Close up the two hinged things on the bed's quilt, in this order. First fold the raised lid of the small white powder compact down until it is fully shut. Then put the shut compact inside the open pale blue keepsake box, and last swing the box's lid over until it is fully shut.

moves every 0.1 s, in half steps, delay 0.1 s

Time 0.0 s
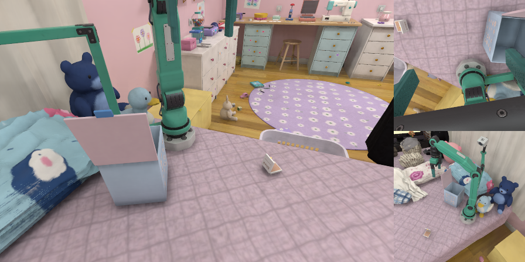C536 R503523360500600500408500460110

hold
R511516505500508500500
R527538509500518500500
R546564516500530500500
R558580521500540500500
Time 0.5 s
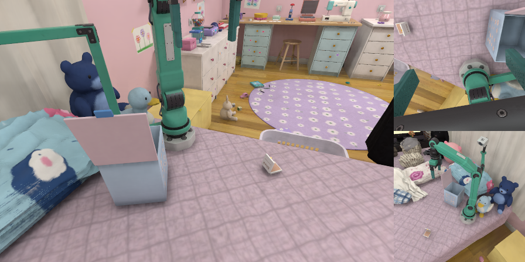C536 R505526361500600500406500465110

R565590523500546500500
R567592524500548500500
R567596524500548500500
R566596526500548500500
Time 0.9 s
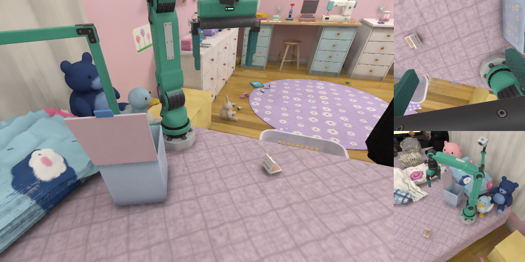C536 R516541365500600501400500490110

R566598526500548500500
R567598524500548500500
R568598523500548500500
R568596523498548499481
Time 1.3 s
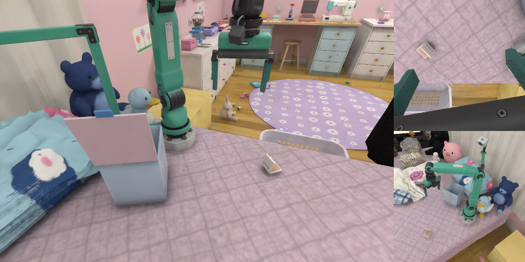C536 R527557369499600501402499518110

R566594522498548499500
R565594523498548499462
R567594524500548500500
R570596524500548500479
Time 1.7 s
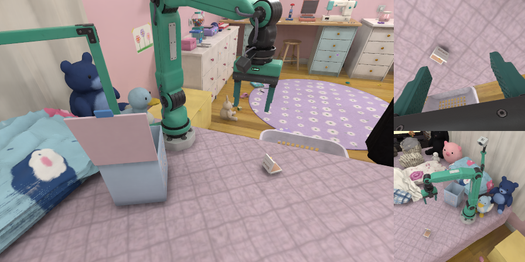C536 R538573373500600500410500544072

R569594525500548500500
R566594526500548500481
R565592528500548500500
R564592525498548499481
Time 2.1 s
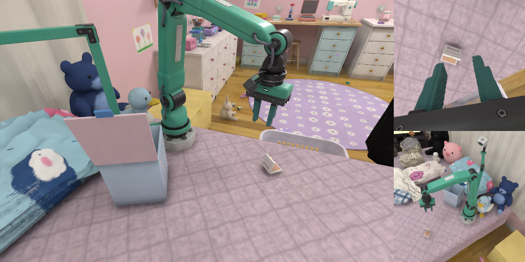C536 R550589377499600501426499567034

R567592524498546499500
R569596525498546499500
R569598525500548500500
R569598525500548500500
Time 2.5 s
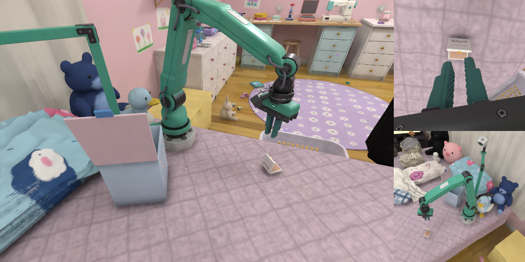C536 R561604381500600501446499584015

R563588524498544499500
R553574520498536499500
R537550513498526499500
R520528505
